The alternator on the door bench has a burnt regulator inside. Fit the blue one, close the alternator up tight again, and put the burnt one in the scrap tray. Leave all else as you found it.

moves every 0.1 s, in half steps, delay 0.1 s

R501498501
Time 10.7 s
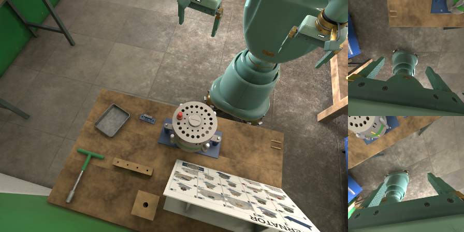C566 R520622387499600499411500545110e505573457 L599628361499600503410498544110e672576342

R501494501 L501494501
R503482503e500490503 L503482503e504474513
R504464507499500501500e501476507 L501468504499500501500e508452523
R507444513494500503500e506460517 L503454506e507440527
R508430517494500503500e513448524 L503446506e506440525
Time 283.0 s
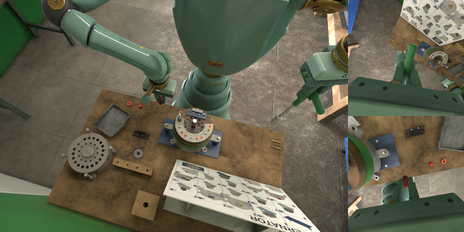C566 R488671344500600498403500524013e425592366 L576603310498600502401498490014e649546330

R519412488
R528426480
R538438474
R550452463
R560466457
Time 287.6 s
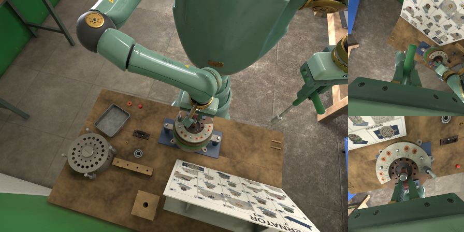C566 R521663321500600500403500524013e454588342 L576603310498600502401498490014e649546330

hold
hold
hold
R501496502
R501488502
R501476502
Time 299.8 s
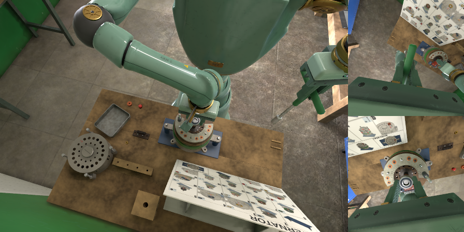C566 R519657315499600499403500524034e454584341 L576603310498600502401498490014e649546330

R500502500
R500506500
R498508501
R498508501
R501508502
R501510502
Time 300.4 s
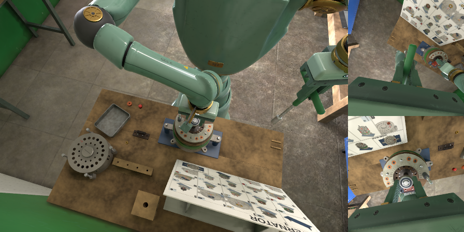C566 R519658315499600499403500524034e454585341 L576603310498600502401498490014e649546330

R500514500
R500514500
R500516500
R500500500
hold
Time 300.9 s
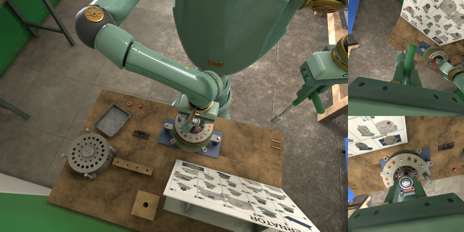C566 R519658315499600499403500524034e455585341 L576603310498600502401498490014e649546330

hold
R500500500
hold
hold
hold
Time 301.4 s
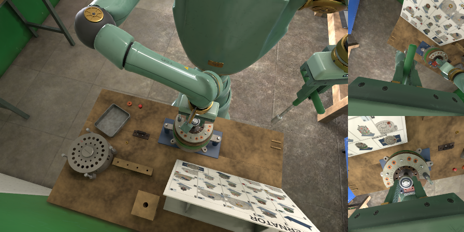C566 R519658315499600499403500524034e455585341 L576603310498600502401498490014e649546330

hold
hold
R500498500
hold
hold
R500496500
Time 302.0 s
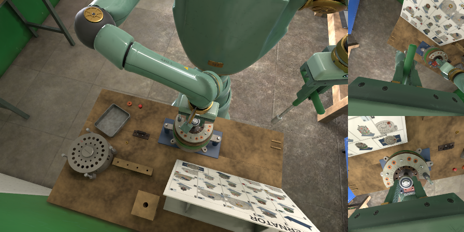C566 R519658315499600499403500524034e455585341 L576603310498600502401498490014e649546330

hold
hold
hold
R501498502
hold
hold
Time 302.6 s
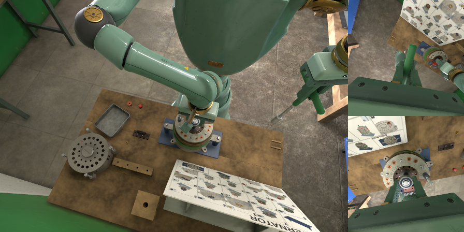C566 R519658315499600499403500524034e455585341 L576603310498600502401498490014e649546330

hold
hold
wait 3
R500500500500500500514
R500500500500500500513
hold
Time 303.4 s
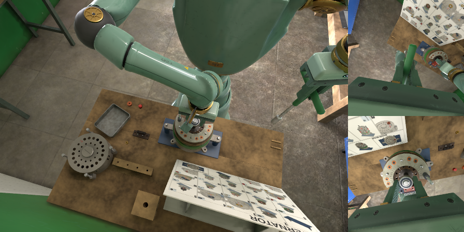C566 R519658315499600499403500524047e455585341 L576603310498600502401498490014e649546330

hold
R499496503
R499486503
R497474499
R496454498
R486442497500502500511
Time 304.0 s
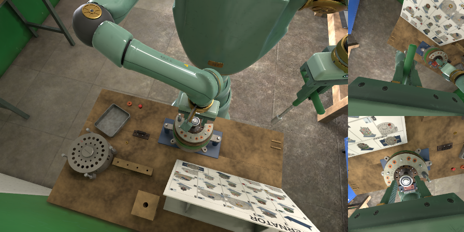C566 R519655315499600499403500524047e454583342 L576603310498600502401498490014e649546330

R460454492500506500500
R430476487500510500500
R410494481500514500500
R403508481500514500500
R403520481501514502500
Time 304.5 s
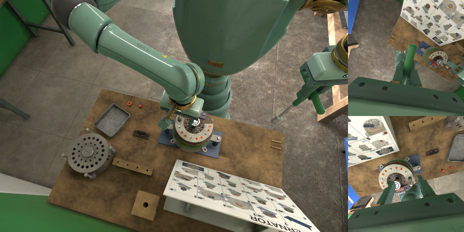C566 R504647312500600499405500531058e445577347 L576603310497600502401498490014e649546330

R408530482501514502500
R417538484500514500500
R428540487500512500500
R447532491500508500500
R468522494498506501500
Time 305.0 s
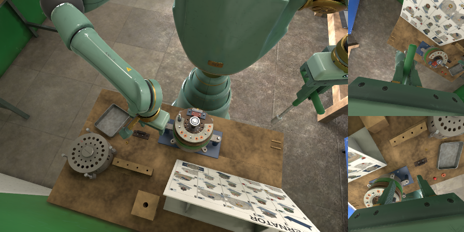C566 R482656307500600500409500542058e434581356 L576603310498600502401498490014e649546330

R486510497
hold
hold
hold
R498506501 L500504500
R498522501e500518496 L500520500e500520496
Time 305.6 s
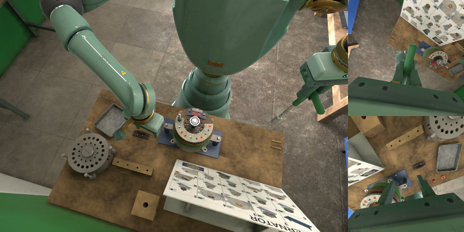C566 R479658307499600499410500544058e432582357 L576603309498600502401498490014e649546330

R500538500502500499500e497534492 L500538500e500538493
R500546500e495540489 L500544500e502546492
R500538500e495534492 L500536500e501542494
R499522503e494524494 L499522503e501530497
R501504502498500501500 L500506504
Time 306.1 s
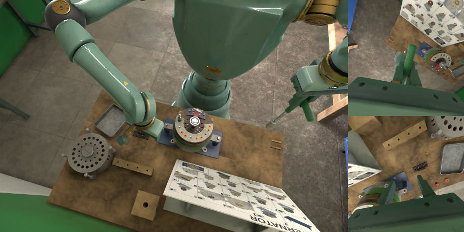C566 R479668306500600500410500544058e431590355 L576613309498600502401498490014e650555328

R501498502
R501498502
hold
hold
R479506497500502500500
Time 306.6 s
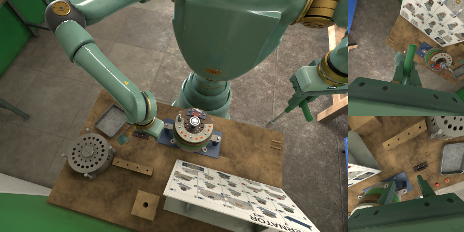C566 R479668307499600499410500544058e431591355 L576613309498600502401498490014e650557328

R452510492500506500500
R425516486500512500500
R410520481500514500500
R402522479500514500500
R397522480500514500500
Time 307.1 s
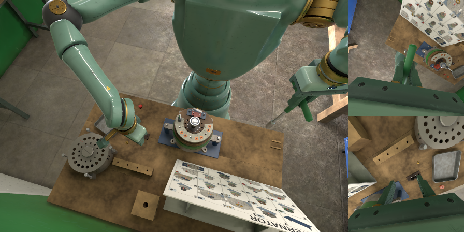C566 R463672303499600500414500551058e427593359 L576613309498600502401498490014e650557328

R397520483500516500500
R396522481498516501500
R396520481499516503500
R396520481499514503500
R404518483500514500500
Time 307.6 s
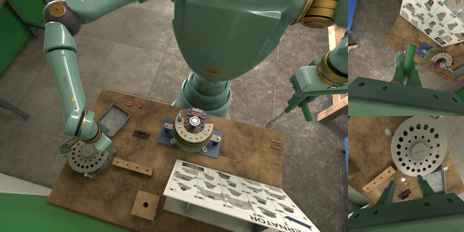C566 R436678298499600500422499562058e424597363 L576613309498600502401498490014e650557328

R417516484500512500500
R440512488498510501500
R462508493
R483502496
hold
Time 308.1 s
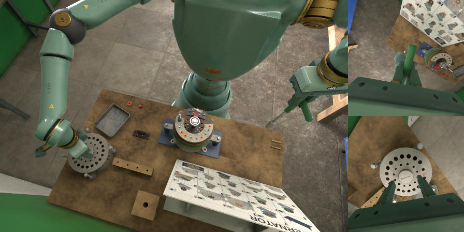C566 R419681294500600500427500569058e426602361 L576613309498600502401498490014e650557328

hold
R500500500
hold
R500498500500502500500
hold
hold
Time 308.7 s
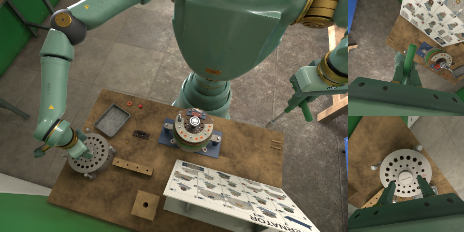C566 R419681294499600500428500569058e426602361 L576613309498600502401498490014e650557328

R503514501
R503526501500502500500
R503530501
R502522499
R501514502
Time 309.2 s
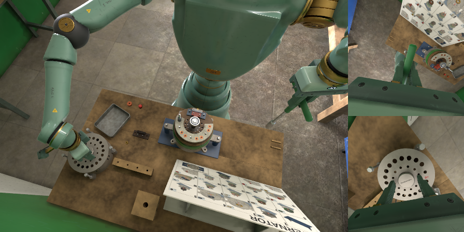C566 R419686294499600500428500570058e427604360 L576613309498600502401498490014e650557328

hold
hold
hold
R500498500500500500460
R500498500500500500460
R500498500500500500460
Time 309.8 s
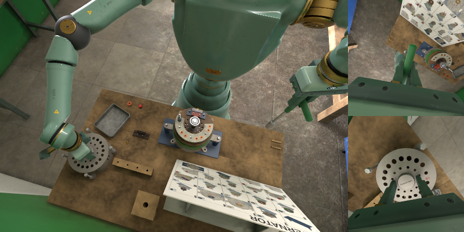C566 R419687294499600500428500570044e427606360 L576613309498600502401498490014e650557328

R503498501500500500490
R501498502500500500490
R500498500500500500490
hold
hold
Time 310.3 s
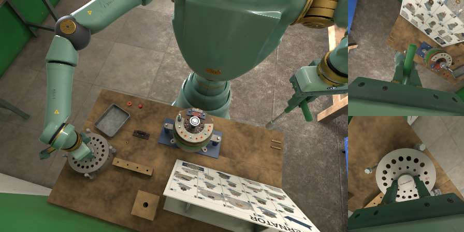C566 R419687294499600500428500570044e428606360 L576613309498600502401498490014e650557328

hold
hold
hold
R503492501 L501492502
R503476501e502482503 L502478503e500482504
